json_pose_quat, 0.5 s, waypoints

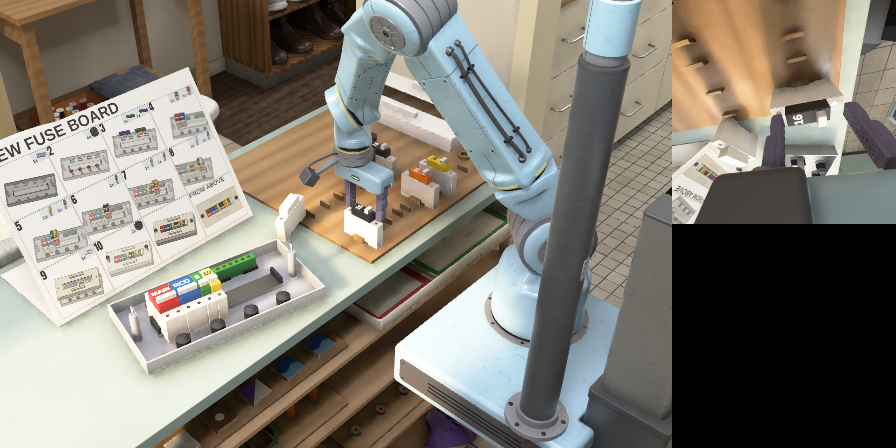R 427 42 81, 0 0 -100, -100 -1 0, 60. Base. Camera -423 960 948, 56 -58 -59, -72 -69 -1
{"arm": {"position": [0.427, 0.042, 0.081], "rotation": [0.002, 0.712, -0.702, 0.001], "gripper": 0.060}, "base": [0.000, 0.000, 0.000]}

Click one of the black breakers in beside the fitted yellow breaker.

{"arm": {"position": [0.425, 0.042, 0.070], "gripper": 0.020}}
